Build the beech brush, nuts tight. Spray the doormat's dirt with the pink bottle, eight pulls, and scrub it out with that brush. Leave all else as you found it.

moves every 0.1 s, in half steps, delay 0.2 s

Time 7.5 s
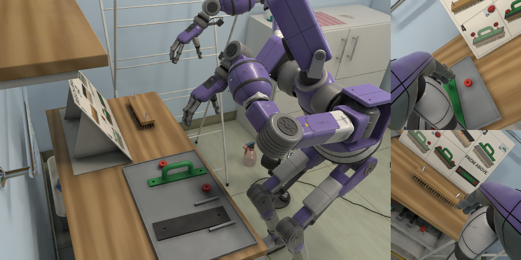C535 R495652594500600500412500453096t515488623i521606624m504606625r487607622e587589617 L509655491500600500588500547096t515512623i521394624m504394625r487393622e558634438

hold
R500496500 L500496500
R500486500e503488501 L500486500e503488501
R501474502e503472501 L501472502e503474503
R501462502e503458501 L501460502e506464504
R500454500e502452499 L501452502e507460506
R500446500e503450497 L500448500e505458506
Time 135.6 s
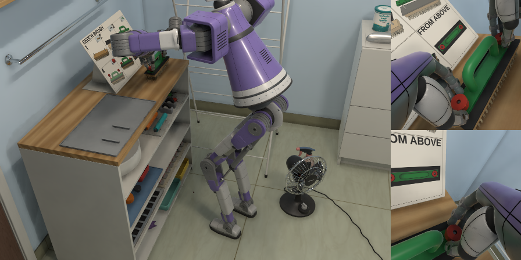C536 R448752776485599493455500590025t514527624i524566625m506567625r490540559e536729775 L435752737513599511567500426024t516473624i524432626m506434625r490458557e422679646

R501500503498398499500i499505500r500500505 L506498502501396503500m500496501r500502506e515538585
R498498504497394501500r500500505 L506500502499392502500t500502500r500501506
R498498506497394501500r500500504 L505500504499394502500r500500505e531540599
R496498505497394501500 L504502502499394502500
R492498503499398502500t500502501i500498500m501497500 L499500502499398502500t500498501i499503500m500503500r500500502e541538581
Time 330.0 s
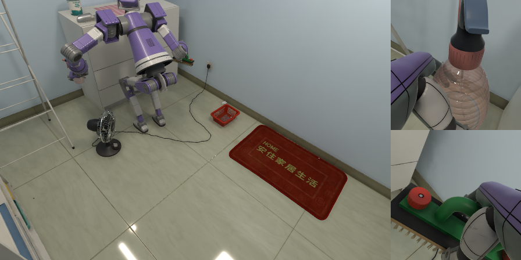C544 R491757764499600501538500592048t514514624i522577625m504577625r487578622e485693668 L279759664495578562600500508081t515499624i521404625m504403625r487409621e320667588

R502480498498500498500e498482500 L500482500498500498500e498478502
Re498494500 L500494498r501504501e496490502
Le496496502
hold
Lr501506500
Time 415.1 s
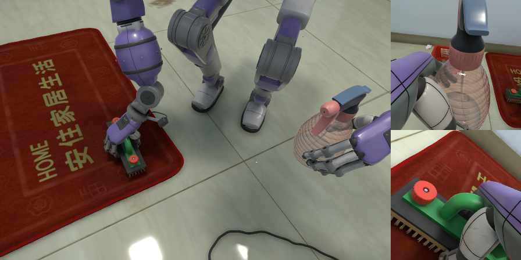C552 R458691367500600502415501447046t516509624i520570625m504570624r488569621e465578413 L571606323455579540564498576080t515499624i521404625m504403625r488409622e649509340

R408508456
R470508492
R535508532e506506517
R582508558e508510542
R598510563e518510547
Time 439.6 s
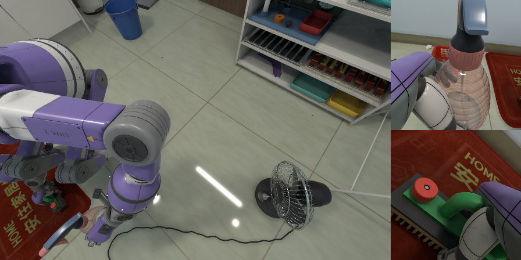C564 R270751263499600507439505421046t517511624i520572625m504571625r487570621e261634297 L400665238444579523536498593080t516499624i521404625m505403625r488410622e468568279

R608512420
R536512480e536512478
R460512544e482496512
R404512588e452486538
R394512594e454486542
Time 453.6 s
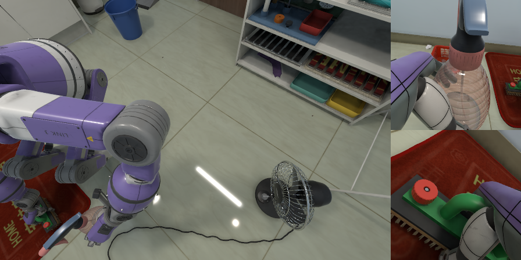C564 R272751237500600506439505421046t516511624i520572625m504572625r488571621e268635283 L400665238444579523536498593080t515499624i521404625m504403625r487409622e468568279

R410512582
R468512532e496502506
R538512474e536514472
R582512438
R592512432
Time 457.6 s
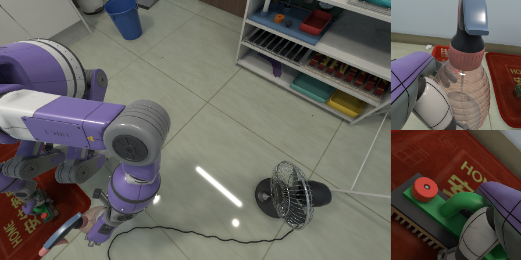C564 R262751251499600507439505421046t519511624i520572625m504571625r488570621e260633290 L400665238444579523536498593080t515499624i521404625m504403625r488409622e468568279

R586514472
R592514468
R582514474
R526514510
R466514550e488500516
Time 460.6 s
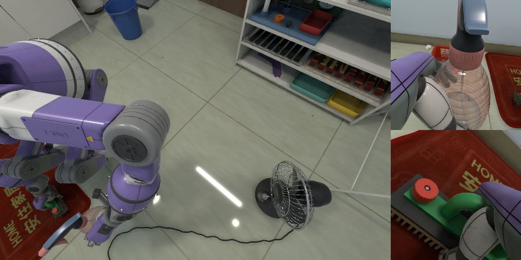C564 R280751254500600506438505421046t517511624i520572625m504572625r488571621e267637293 L400665238444579523536498593080t516499624i521404625m504403625r488410622e468568279

R472516558e492498518
R424516584e466490530
R412514584e464488534
R468514534e498502512
R534516476e540516482
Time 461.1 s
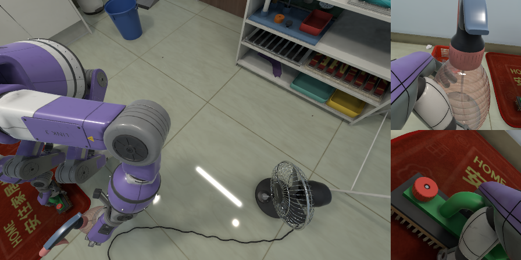C564 R278751263500600507439505421046t519511624i520572625m504572625r488570621e266636295 L400665238444579523536498593080t516499624i521404625m504403625r488410622e468568279

R578514442e566526464
R594514432
R538514480
R466516538
R422516572
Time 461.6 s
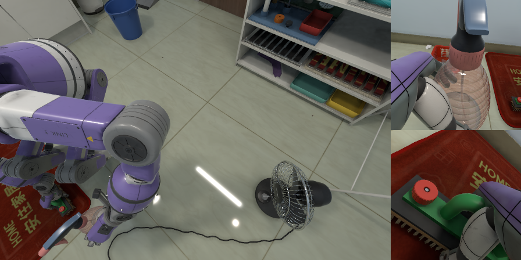C564 R286751256500600506439505421046t515511624i520572625m504572625r488571621e269637293 L400665238444579523536498593080t516499624i521404625m504403625r488410622e468568279

R398516580
R408514528
R412512472e484494476
R410512432e494496454
R416510420e502500448
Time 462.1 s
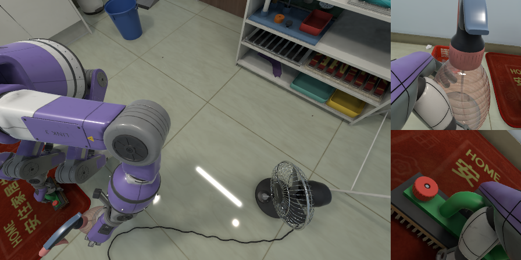C564 R271751264501600508439506421046t520510624i520571625m504570624r488569621e261634298 L400665238444579523536498593080t516499624i521404625m504403625r488410622e468568279

R422510418
R424508416
R426508416
R428508422
R452508450
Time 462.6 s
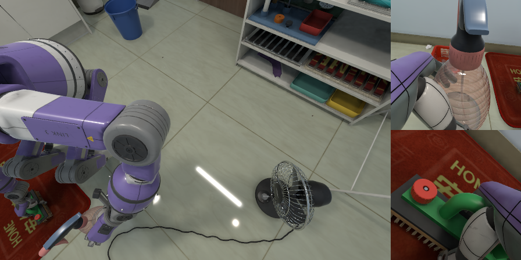C564 R252751245500600506439505421046t517509624i520571625m504570624r488569621e259632288 L400665238444579523536498593080t516499624i521404625m504403625r488410622e468568279

hold
hold
Lt500456493
R496506500 L502500500500498500500
R496496500 L514504498500488500500
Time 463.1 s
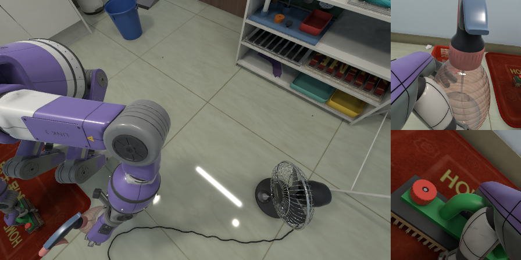C564 R245751236500600506439505421046t516509624i521570625m504570624r488569621e265634280 L400665238444579523536498593080t516499624i521404625m504403625r488410622e468568279

R496482500 L530506498500476500500
R496458500 L536508498500472500500
R500434500 L532508500500474500500
R498420504 L530508498500474500500
R496410514500502500500 L534508498500472498500
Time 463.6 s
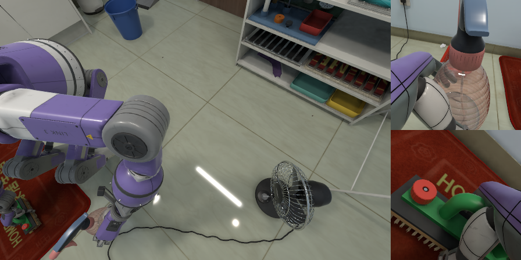C564 R244746236499600507439505421046t517510624i520571625m504571625r488570621e257630282 L406667238441579514521498598080t514499624i521404625m504403625r488409622e468567280

R488400528500506500500e412424532 L542508498502468498500
R482408550500510498500e424424536 L542508498502468500500
R478420568500512498500e438430542 L542510498500466500500
R474430580498516500500e450434544 L542510498500466500500
R474434582498516500500e456432540 L540510500500466500500t503456493r500504500
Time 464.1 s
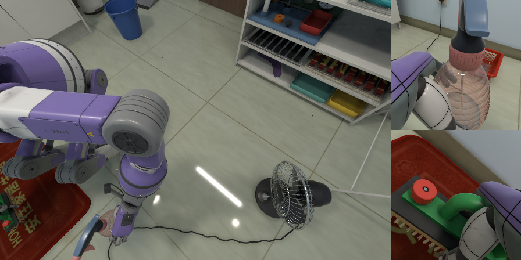C564 R242723244499600506435505424046t517510624i520571625m504571625r488570621e235613291 L415669236439579499494497600080t514499624i521404625m504403625r488409622e469565282

R472436584498516500500e462432536 L540508498500468500500
R470436586498518500500e466430530 L540510498500468498500
R472438584498518500500 L538510498502466498500
R472438586498516500500 L538510498502466500500i499531500r501502501
R472438584498516500500t502545488i500476492m500489497 L538508498500466500500
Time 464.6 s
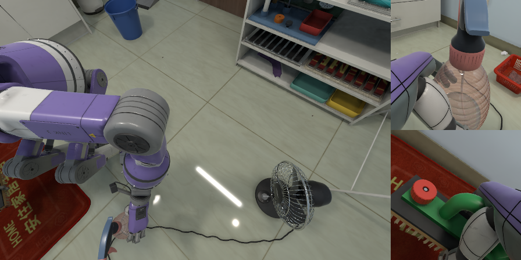C564 R234704268500600504423502436046t517510624i520571626m504571625r488570621e222591303 L427672235444580479461496592080t515499624i521404625m504403625r487409621e469566282

R474438584498518500500 L540508498500466500500r501504500
R474436584498518500500 L540508498500466500500
R476440580500516500500 L538508498500470498500
R480452562500512500500 L526506498500478498500
R486468542500508500500 L516504498500486500500
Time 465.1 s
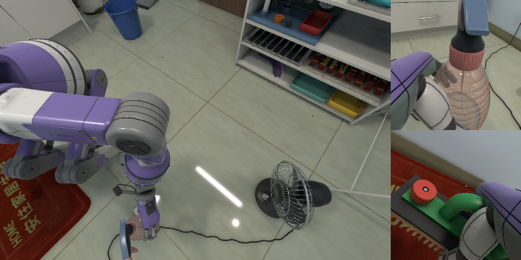C564 R228688289500600501414501449046t517510624i521571626m504571625r488570621e217573305 L438674234452580464436496576080t515499624i521404625m504403625r488410622e468568282

R488474534500506500500 L512504498500488500500
R488476534500506500500 L512502498500490500500
R488476530500506500500e500478504 L510502500500490500500e500502500
R490478524500506500500e500480514 L508502500e500502500
R492482516e502482520 L504500500500496500500
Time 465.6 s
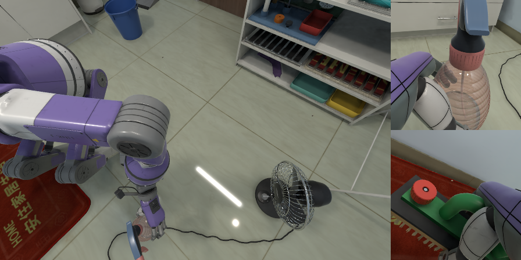C564 R224681298500600501411501454046t517510624i521571626m504571625r488570621e217567304 L441675233456580459428496569080t515499624i521404625m504403625r488410622e468569281

R496488518500504500500e502488524 L502500500
R496488518500504500500e504488526
R496488516500504500500e504488522 L502500500500498500500
R496488518e504488518
R496488516500502500500e504486520 L502500500
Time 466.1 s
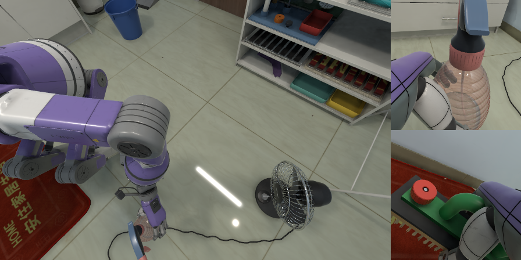C564 R223678303500600500410500457046t517510624i521571626m504571625r488570621e217563309 L442675233457580458426496567080t515499624i521404625m504403625r488410622e468569281

R496488516500504500500e504482522 L502500500500498500500
R496486514e506482522 L502500500
R496486516500504500500e506482522
R494486518e506480522
R496490512e504486514
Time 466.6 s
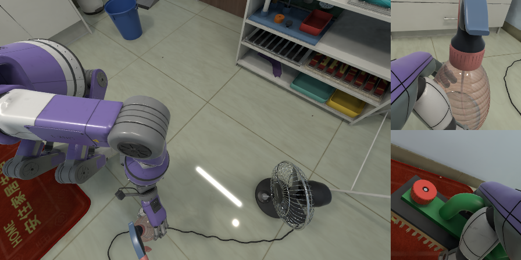C564 R222675307500600500408500460046t517510624i521571626m504571625r488570621e218560314 L443675233458580457425496566080t515499624i521404625m504403625r488410622e468569281

hold
hold
hold
R500496500 L500498500
R502488500e500488500 L500490500t504456493r500503500e500490502
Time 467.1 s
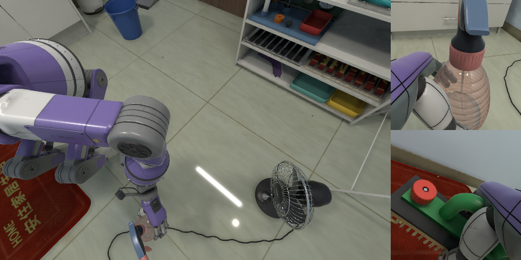C564 R221674309500600500408500461046t517510624i521571626m504571625r488570621e219557317 L443675233458580457425496566080t515499624i521404625m504403625r488410622e468569281

R502478500e500478498 L500478500e502478504
R500466500t501545488m500489496e500466500 L502466500e502466504
R500454500e502452504 L500456502e502456506
R500442500e504440508 L500444500t502456493r500501500e502446508
R500444500e504440508 L500442498e502446510
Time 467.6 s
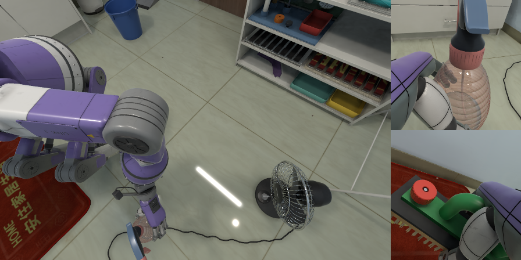C564 R221668309500600500408500461046t516510624i521571626m504571625r488570621e219553317 L443670233458580457425496566080t517499624i521404625m504403625r487410622e468565282

R500454500e502454506 L500454500e500456508
R500458500e500456506 L500456498e500460508
R500456500e500456506 L500456500e500458508
R500452500498500500500e500452506 L500452500498500500500e500456508
R500456498e500456506 L500458500t501456493r501502500e500460510
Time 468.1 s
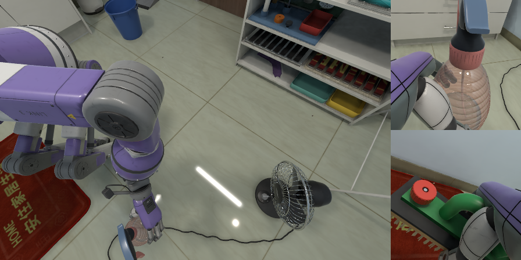C564 R221656309500600500408500461046t516510624i521571626m504571625r488570621e220540318 L443657233458580457425496566080t516499624i521404625m504403625r487410622e469553284

R500460498e500458506 L500460498e500462510
R502464500e500462506 L500464498e500466508
R502466500e500466506 L500468500e500468508
R500466500e498466506 L502468502e500470508
R498460500e498460506 L500460500e500464510
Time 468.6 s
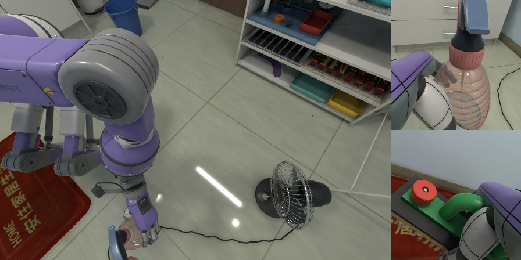C564 R221645309500600499408499461046t516510624i521571626m504571625r488570621e220529320 L443646233458580457425496566080t516499624i521404625m504403625r488410622e469542286

R498456500e498454506 L500458502e500460512
R500454500e500454506 L500456498e500460512
R502460500e498458504 L500462500e500462512
R502458500e498456504 L500460500t500456493e500462510
R500456500e500456504 L500460502e500460510
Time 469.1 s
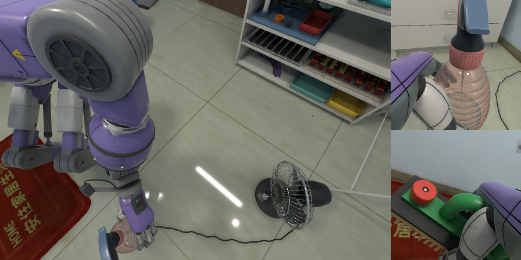C564 R221634309500600499408499461046t516510624i521571626m504571625r488570621e219517321 L443635233458580457425496566080t516499624i521404625m504403625r488410622e469531290

R500462502502500500500e498460502 L500466502502500500500e500466510
R500474502e496474498 L500476500e500478512
Rm501488495e496486494 Lr501504501
R500496500
hold
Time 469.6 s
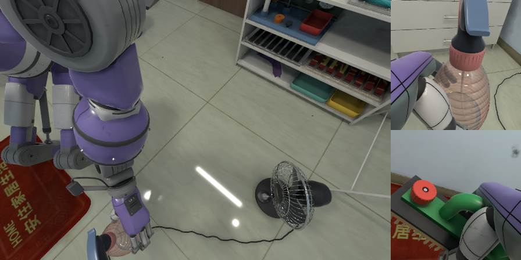C564 R221626309500600500408500461046t516510624i521571626m504571625r488570621e219510322 L443628233458580457425496566080t514499624i521404625m504403625r488409622e469524292

Lt502456493r500505500
hold
hold
B502501502
B507504506
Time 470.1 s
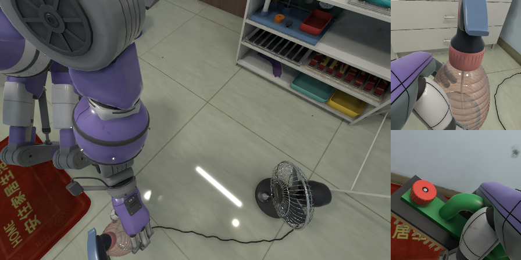C564 R221626309500600500408500461046t516510624i521571626m505571625r488570621e218510321 L443628233458580457425496566080t514499624i521404625m504403625r487410622e469524292

B514508513
B521513520
B527517527
B533520532
B539524538
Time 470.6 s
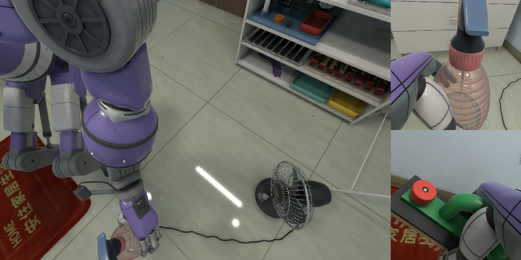C564 R227626294500600500410500456046t516510624i521571626m505571625r488570621e224510306 L452628230460580455421496562080t514499624i521404625m504403625r487410622e475524290

B545527542
B549530546
B553533551
B556536556
B557537557
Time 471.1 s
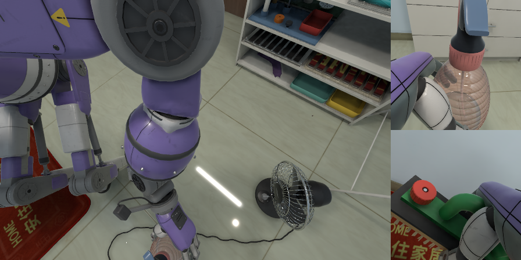C564 R248626251500600500418500442046t516510624i521571626m505571625r488570621e243510262 L481627224468580449413496548080t514499624i521404625m504403625r487410622e494524287

B560538558
Lt503456493r501505500 B563540561
B563541562
L500500502 B563541563
B563540561
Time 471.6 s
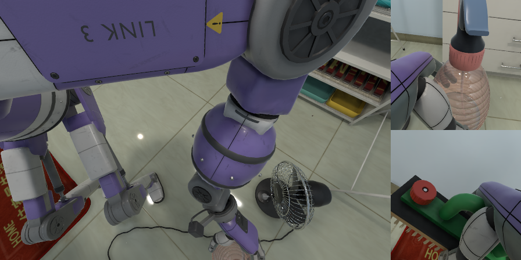C564 R287626199500600500433500426046t516510624i521571626m505571625r488570621e279510209 L520628223480580444404496529080t515499624i521404625m504403625r487410622e519524287

B561539559
B559537557
B556536555
B552533551
Rt503545488 B548530547
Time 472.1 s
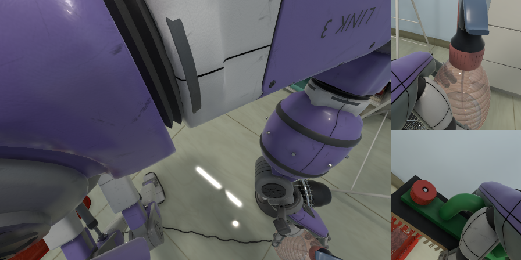C564 R331626161500600500448500414046t516510624i521571626m505571625r488570621e317510173 L555628229491580441401496510080t515499624i521404625m504403625r488410622e540524292

B543527542
B538523537
B534520532
B527516526
B520512519
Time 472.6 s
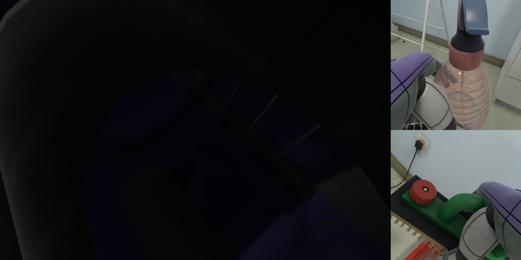C564 R375626135500600500463500407046t517510624i521571626m505571625r488570621e364510142 L584628240501580440400496493080t515499624i521404625m504403625r488410622e560524300

B514508513
B508504507
hold
hold
hold
